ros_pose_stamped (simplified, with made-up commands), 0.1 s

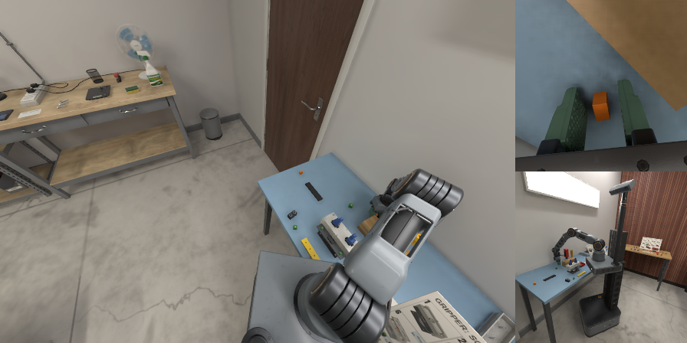R 468 -332 842, -11 0 -99, 1 100 0, 33. Base. Camera 15 178 1617, 63 10 -77, 16 -99 0
pose: {position: {x: 0.4677, y: -0.3320, z: 0.8419}, orientation: {x: -0.005, y: -0.998, z: 0.001, w: 0.057}}
gripper: {position: 0.0330}
base: {forward: 0.0000, left: 0.0000, turn_left: 0.000}

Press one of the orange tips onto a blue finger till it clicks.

pose: {position: {x: 0.4677, y: -0.3319, z: 0.8423}, orientation: {x: -0.005, y: -0.998, z: 0.001, w: 0.057}}
gripper: {position: 0.0000}
